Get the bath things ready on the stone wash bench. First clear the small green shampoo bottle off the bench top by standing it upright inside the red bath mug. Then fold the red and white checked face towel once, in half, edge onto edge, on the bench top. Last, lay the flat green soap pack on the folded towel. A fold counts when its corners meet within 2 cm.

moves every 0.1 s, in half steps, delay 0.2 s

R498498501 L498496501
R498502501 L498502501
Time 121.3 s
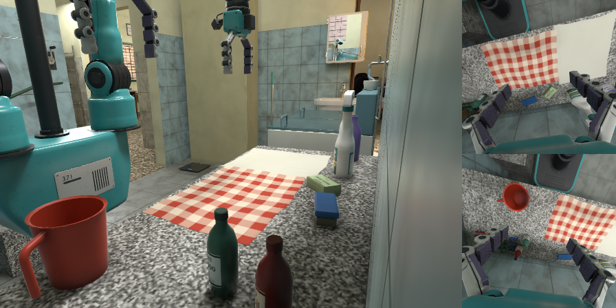C516 R452490375500600500547500588116e353409411 L503498461500600500548500588116e403409488

R498516501e504518498 L498516501e504518498
R497534499e502536499 L497534499e504536498
R497552499e504550498 L497552499e504550498
R497560499e504554498 L497560499e505554497
R498558501e504554498 L498558501e504554498
R498554501e502554499 L498554501e504554498
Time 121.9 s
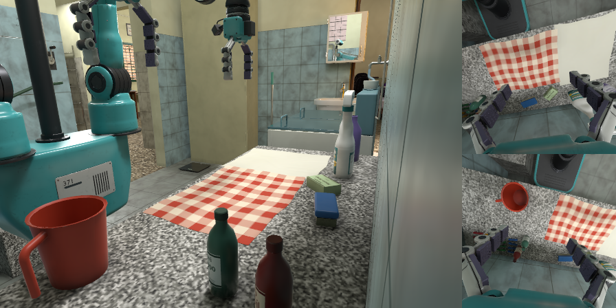C516 R452495375500600500547500588116e354413411 L503503461500600500548500588116e403413488

R496550502e502554499 L498550501e502554499
R496542502e500554500 L498542501e500554500
R498528501e498544501 L498528501e498544501
hold
hold
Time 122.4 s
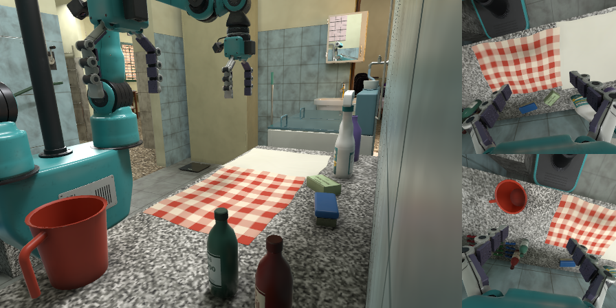C516 R452508375500600500548500588116e353426411 L503515461500600500548500588116e403427488

hold
hold
R514510484498500496492 L497498499
R534524465496500493480
R556538446495500489500
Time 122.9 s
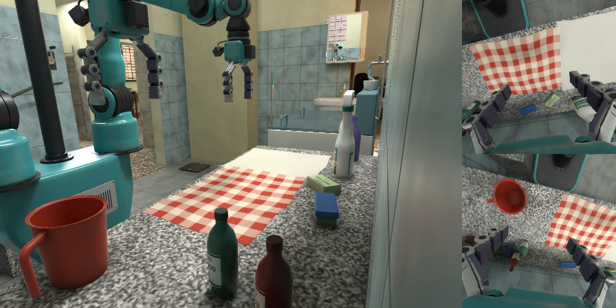C516 R452509375500600500547500588116e354427411 L503517461500600500548500588116e403428488

R569546433493500486480
R578550426492500484500
R579552426489500483487
R579552426489500483500
R579552426489500483488
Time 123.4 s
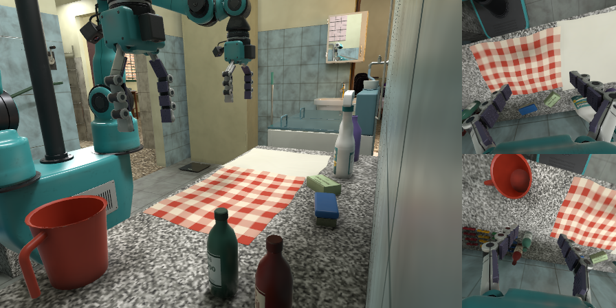C516 R465518363508600496547500588082e367429405 L503517461500600500548500588116e403428488

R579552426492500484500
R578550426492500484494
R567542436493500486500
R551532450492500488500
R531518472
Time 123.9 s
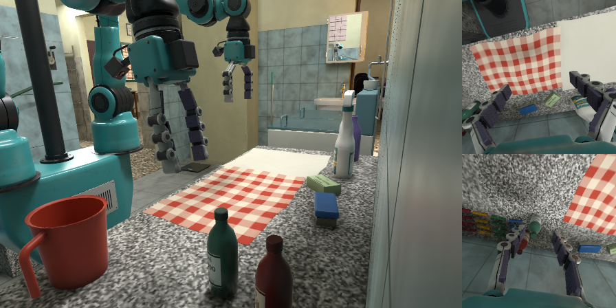C516 R482529347519598490547499588056e382433397 L503517461500600500548500588116e403428488

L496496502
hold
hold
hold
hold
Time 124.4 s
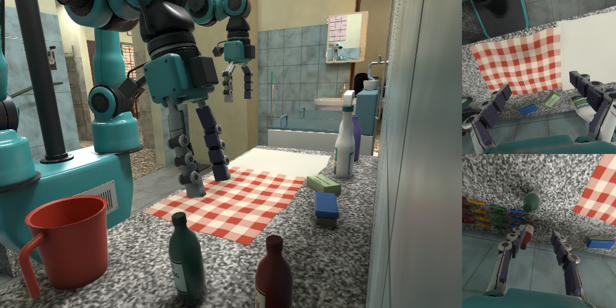C516 R487533342523597488547500588056e385435395 L503517461500600500548500588116e403428488

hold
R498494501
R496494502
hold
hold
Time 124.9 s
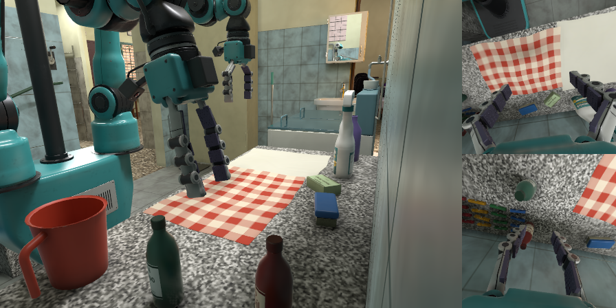C516 R488533342523597488547500588056e385435395 L503516461500600500548500588116e403428488

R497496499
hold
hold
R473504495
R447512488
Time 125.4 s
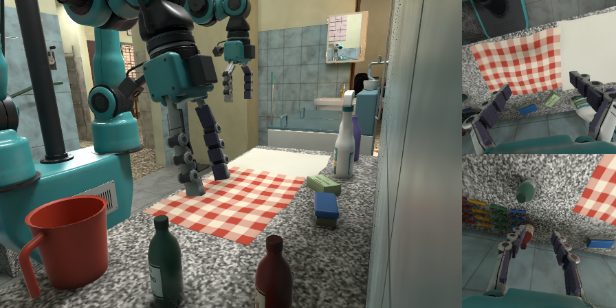C516 R487533342523597488547500588056e385434395 L503517461500600500548500588116e403428488

R417520480
R404526476
R416536479
R442544482500500500494
R473550486
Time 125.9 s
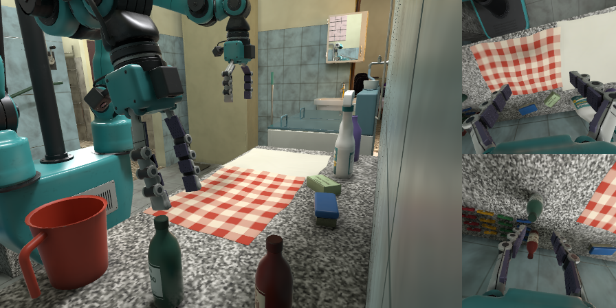C516 R474537339523596488547500588056e379432396 L503516461500600500548500588116e403428488

R493550490
R502536495
hold
hold
R498498501500500500460
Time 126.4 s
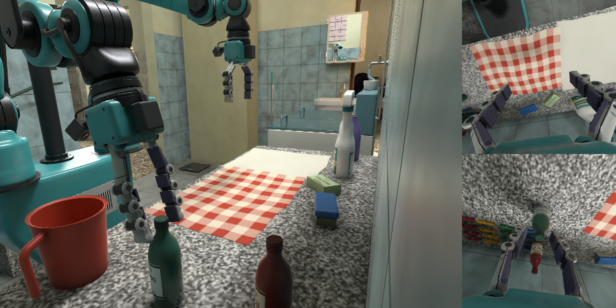C516 R470546337523596488547500588050e380433394 L503517461500600500548500588116e403428488

R498496501500500500460
R498496501500500500461
hold
hold
hold
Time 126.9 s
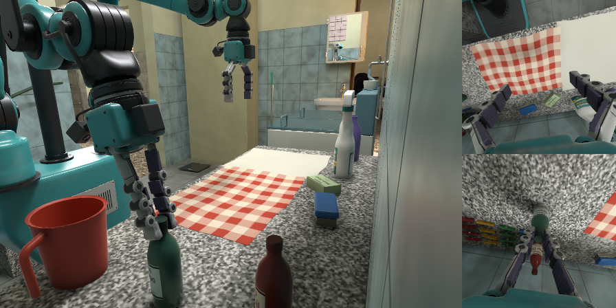C516 R470547337523597488547500588019e381433393 L503517461500600500548500588116e403428488

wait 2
R496468500
R496438500
R493406504
R491386504
R489374505
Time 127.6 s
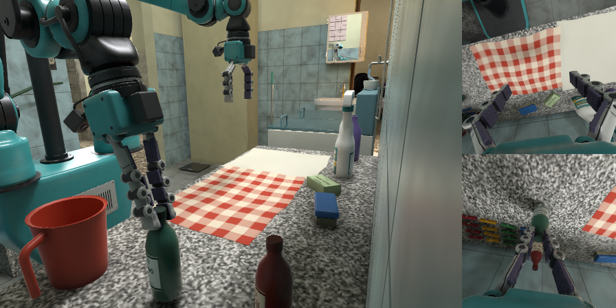C516 R470541336523597488547500588018e379433395 L503517461500600500548500588116e403428488

R486372507
R467382514
R443398524
R417430534
R397460544
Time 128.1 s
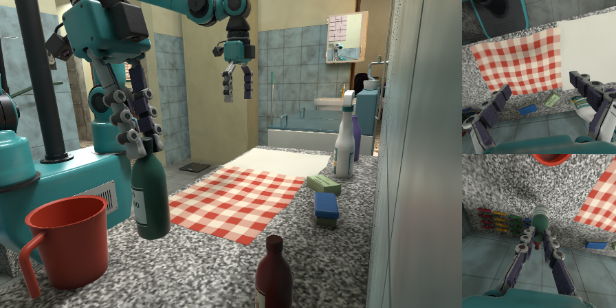C516 R466517338523597488547500588018e368429402 L503517461500600500548500588116e403428488

R387484546
R383498548
R383504548
R385504547
R399504540
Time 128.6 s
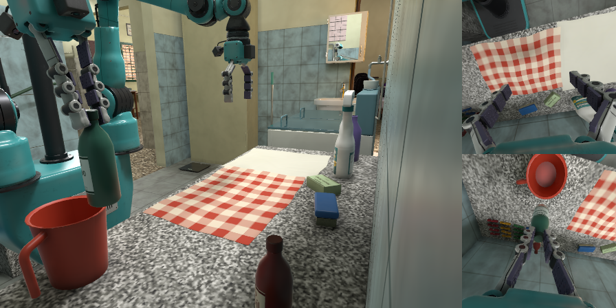C516 R445511347524596488547500588018e348428416 L503516461500600500548500588116e403428488

R420502532
R452502519
R476500510
hold
hold
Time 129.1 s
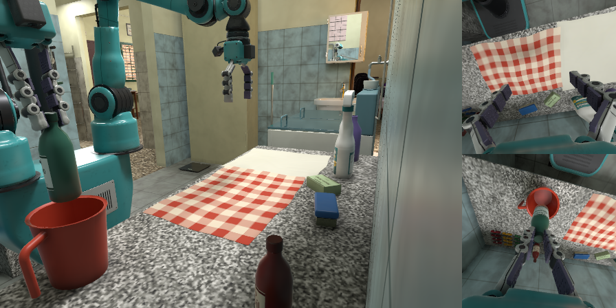C516 R428512354523596488547500588018e333432429 L503516461500600500548500588116e403428488

hold
hold
R498522501
R498552501
R497580504
R497596504
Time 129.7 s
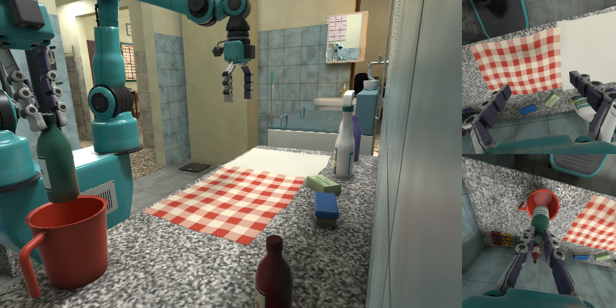C516 R428513354523597488547500588018e333432429 L503516461500600500548500588116e403428488

R497604504
R497604504
R495590503
R495574503
R495556503
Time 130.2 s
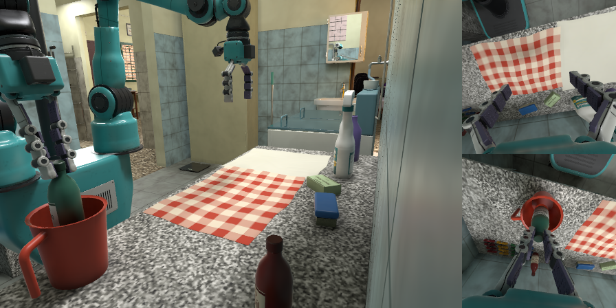C516 R428533354523596488547500588018e339430423 L503516461500600500548500588116e403428488

R497540504
R498522501
R498508501
R498500501
hold
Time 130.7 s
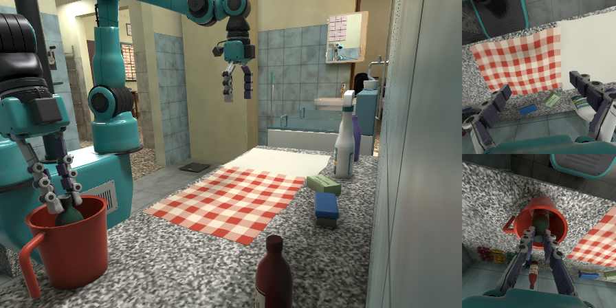C516 R427545355523597488547500588018e347428417 L503516461500600500548500588116e403428488

hold
R498498501500500500527
hold
hold
hold
hold
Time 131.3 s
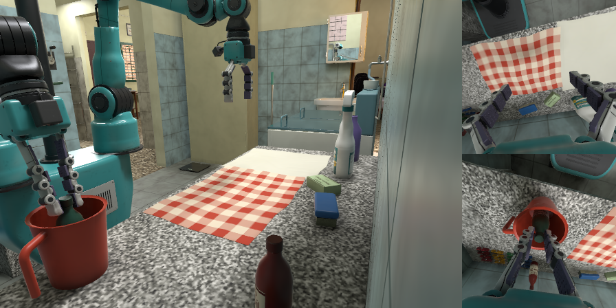C516 R427546355523597487547500588030e347428417 L503517461500600500548500588116e403428488

hold
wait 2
R498466501 L496504506500492500496
R500436504502502499500 L494510514500482500490
R504422522502506499500 L489518523500472500500
R508430543503512501500 L487522529500466500485
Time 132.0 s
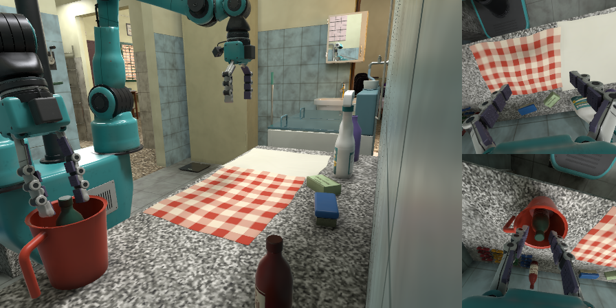C516 R428543354523597488547500588046e347428417 L503517461500600500546500589116e403428488

R512454552503524501500 L486526531500462500500
R512476552505534502497 L486526531500460500494
R514494560507542501500 L486526531500458500500
R516500570510544502500 L486526531500458500494
R518504578510546502500 L486526531500460500500
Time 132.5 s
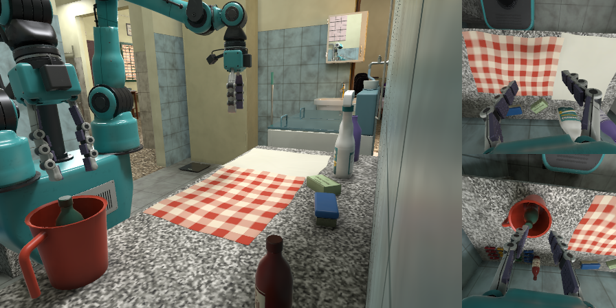C516 R430533363520597487560499580046e336430423 L501523467500600500522500598093e402428488

R520504582510546502500 L486526531500460500494
R520504582509546500500 L486526531502460499500
R521504583509546500496 L486526531502458499494
R517504581510546502500 L486526531500458500500
R518504578510544502500 L486526531500460500494
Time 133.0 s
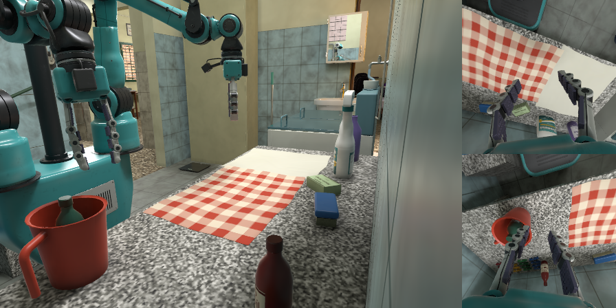C516 R434534379514598486583496556040e334430418 L498529474500600500492500600077e401428489

R515504566510544502500 L486528531500460500500
R512504556510546502500 L486528531500460500494
R509504547512546501500 L486526531500460500500
R509504542512546501495 L486526531500458500494
R509506540510546502500 L486526531500458500500
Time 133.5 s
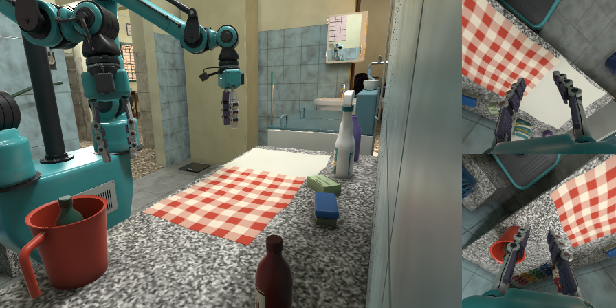C516 R438536394508599489597494522039e339429413 L495536481500600499460501592061e401428489

R509508540510546502500 L485526532502458499494
R510512548510546502500 L485526532502460499500
R511518555510546502500 L486526531500460500494
R512526556510546502500 L486526531500460500500
R511532550508546503500 L486526531500460500495
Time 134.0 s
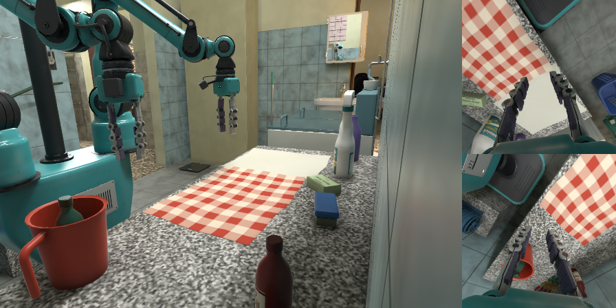C516 R440538403504600493599495489034e345428411 L493542487501600500435501576042e403428489

R508536539508544503500 L485526529500460500500
R504538527510544502500 L486524527500462500497
R502536517510538502500 L489520523501468502500
R500530509507530501500 L491514518501476502500
R499518503504520500500
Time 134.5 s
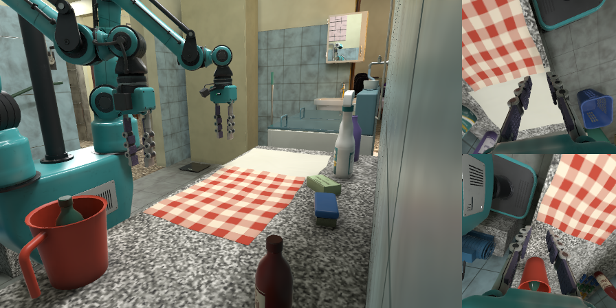C516 R442546411501600498592498460034e354427411 L491547493501600499418501557033e405428490

L495502504502492499500
hold
R497498499500500500500
L497496499500500500500
hold
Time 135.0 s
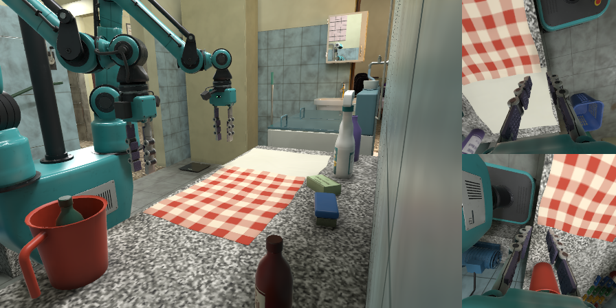C516 R442549412501600500587500450034e358428411 L490549495500600500413500549033e406428490

R498496501
hold
L496494500
hold
L496494500
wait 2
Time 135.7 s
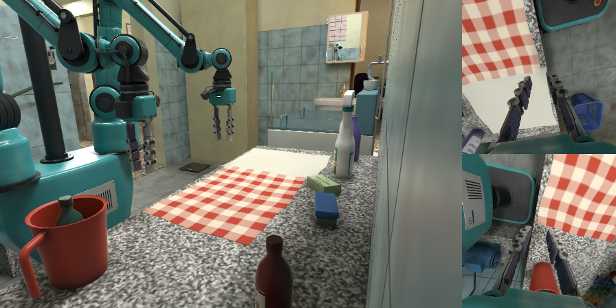C516 R442549412500600500587500450034e358428411 L490549495500600500413500550033e406428490

R502522508 L494520492
R507548514500500500496 L488548486
R514574524 L488574479
R516586528 L486588476
R517586530 L484588477
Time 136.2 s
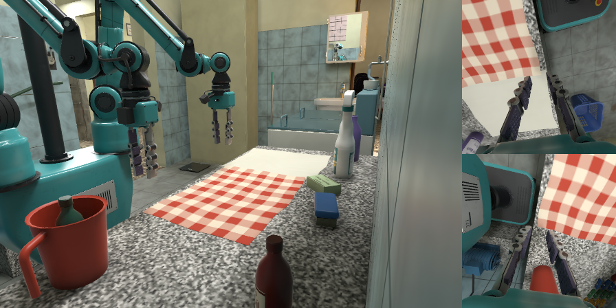C516 R444556414500600500587500450033e366428411 L489555493500600500413500549033e411429490

R513580527500500500497 L483580479
R510562520 L488560484
R503546512 L490544489
R500532504 L493532495
R498526501 L496526495
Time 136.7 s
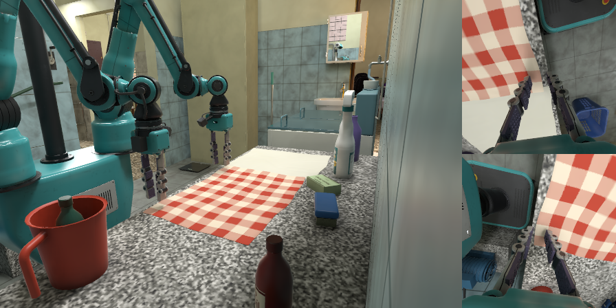C516 R447571419500600499587500450027e384433413 L487571489500600500413500550033e425432489

R498516501 L497516499
R498508501
hold
hold
hold
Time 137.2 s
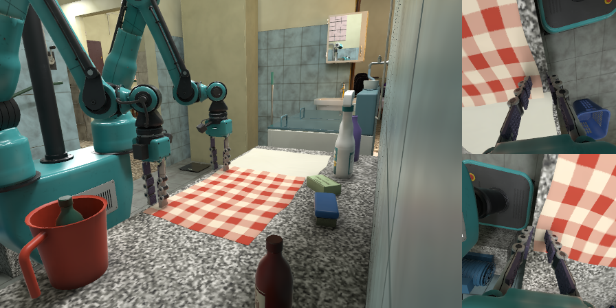C516 R447575419501600499587499450027e390435414 L486574489501600500413501550034e431434489

R502502499501500502497 L503502496501500502496
R505502496501500502489 L508500494501500502486
R508502494 L512500492
R510502493501500502487 L513500491501500502476
R510500493 L512500492
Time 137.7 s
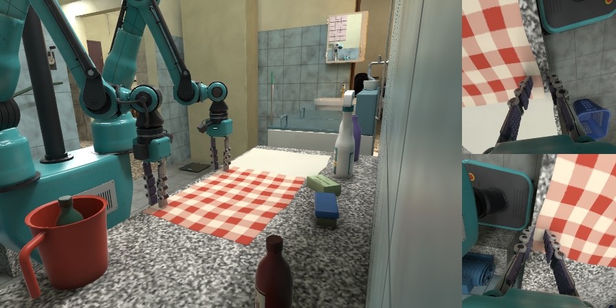C516 R447575419501600499587499450016e390435414 L487575488501600500413501549027e431434489

R508498494501500502495 L512498492500500500495
R506496495 L508496494
R503492496 L503492496
L499492498
hold
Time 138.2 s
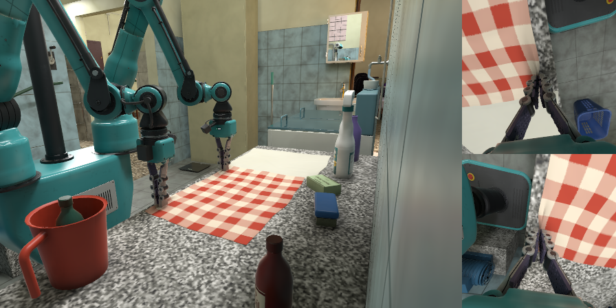C516 R450575418500600500587500450002e391436414 L490575487500600500413500549002e432435488

hold
hold
R508474494 L508474494
R519452489 L520450486
R531434481 L532432480
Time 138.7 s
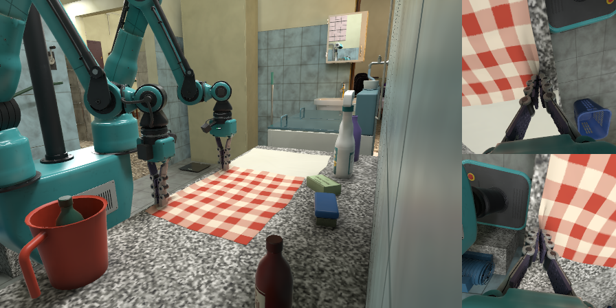C516 R450574418500600500587500450002e391436414 L490574487500600500413500549002e432435488

R539430474 L540428474
R552430466504500503500 L553428467503500505500
R563430460506500508500 L564430462506500508500
R572430456508500512500 L574430455508500512500
R576432451507500514500 L579432452508500512500
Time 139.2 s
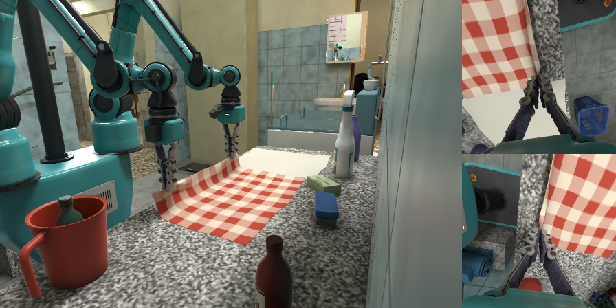C516 R458561413498600501587502450002e384433412 L498561482498600501413498550002e424432487

R580436450507500514500 L583436451509500513500
R581446447509500513500 L585444450508500516500
R583468446509500513500 L585468447507500514500
R583496446509500513500 L585494447509500513500
R580526450506500513500 L580526450508500512500
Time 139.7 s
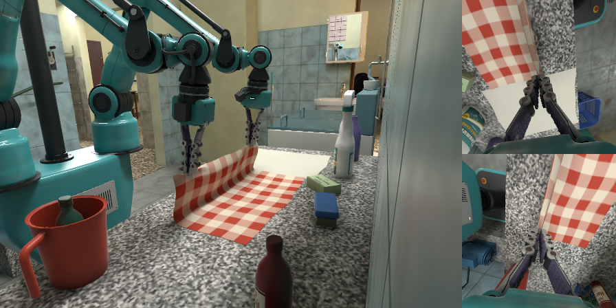C516 R474549403488599507586514451002e390435408 L515549472488599507414486549002e431435484

R572546456506500513500 L574546455508500512500
R561552461505500511500 L562552463504500509500
R548546470505500506500 L549546469504500507500
R528530480 L529528481
R513514489501500502500 L513512489
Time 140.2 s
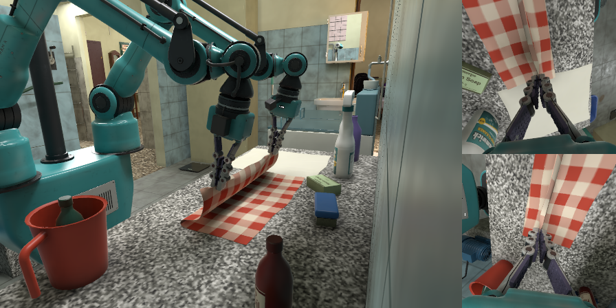C516 R490556394479597512584525452002e409447402 L531555463479597512416476548002e450447477

hold
hold
hold
hold
hold
R513512491 L515510490
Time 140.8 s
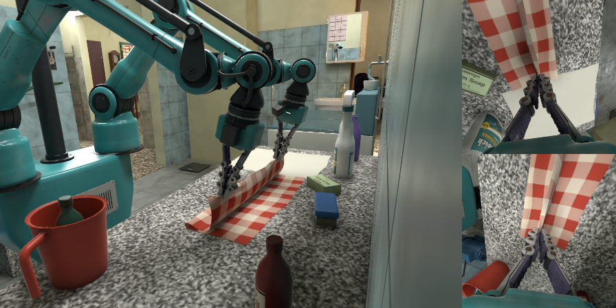C516 R493559392477597513584526452002e414452400 L534558461478597512416475548002e456452475

R529526481 L531526481
R544540472 L546540471
R548544470 L549544469
R546544471 L548542470
R540538474 L540538474
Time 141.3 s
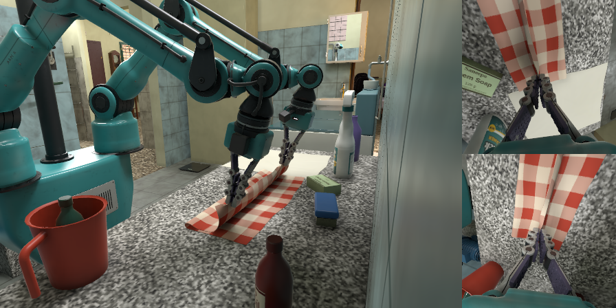C516 R498564389477596513584527452002e418456399 L539563458478597512416475548002e460456474

R526526481 L527526482
R513512489 L513512489
hold
L499496498
hold
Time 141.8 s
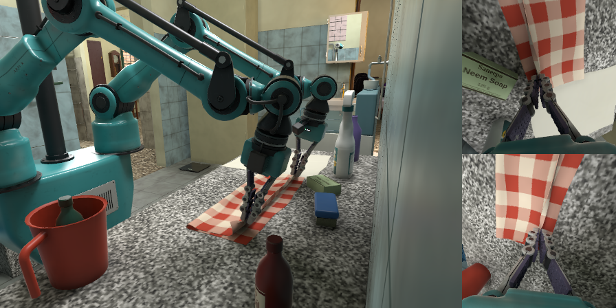C516 R505570385477596513584526452002e425465396 L546570454478597512416474548002e467466471

hold
hold
R503496496500500500510 L503496496500500500510
R508496494500500500524 L508494494500500500524
R513496489 L513494491
R514496488 L515494490
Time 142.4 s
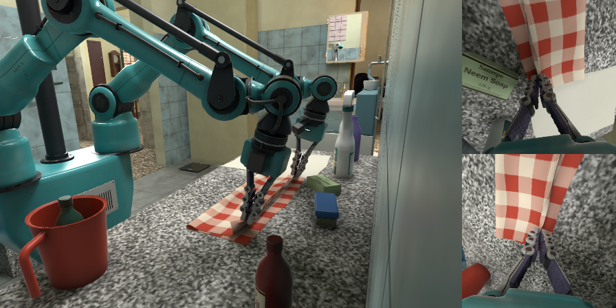C516 R505570385477597513584526452002e425466396 L546570454478597512416475548002e467466471

R512496492 L509496491
L504496494
hold
R497496499
hold
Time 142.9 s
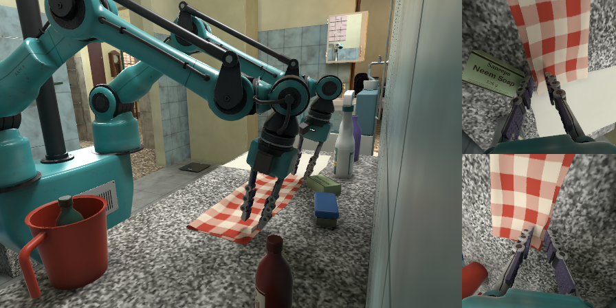C516 R508570383477596513584526452026e427468395 L549570452478597512416475548026e469468470

R497496499
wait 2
R494464501 L496476502500512500500
R488432503 L496456502498524501500
R472400511499500498500 L496436500496536500500
R456388519497500495516 L497430495496542500500
R437388526493498486500 L502440490494544501500
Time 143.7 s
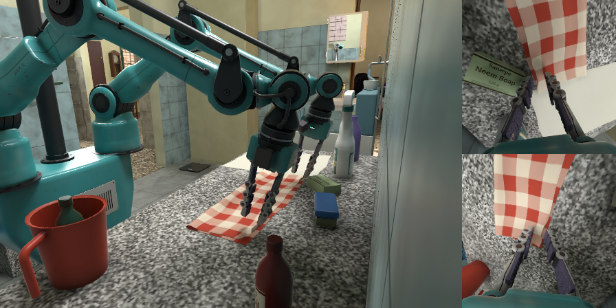C516 R507566383477596513584526452026e425466396 L549567452478597513419475553026e468467470

R424396531489498477528 L505458487494546501506
R412404534486496471500 L505476488494546501500
R408410536485496474509 L505486491494548501508
R417422531487498478500 L505490491493548499500
R433438526489498483500 L505494491493548499504
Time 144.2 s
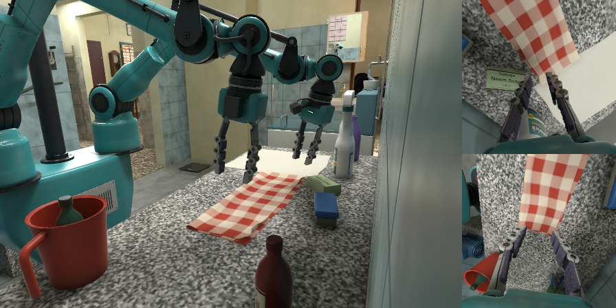C516 R493542390490599506587511452058e399440404 L550557450482597515442477578035e464462469

R457460517 L506494490493546499500
R478480509497500495500 L506496490494546501504
R492492502 L506496490494546501500
L506496490494548501503
L505496488494548501500
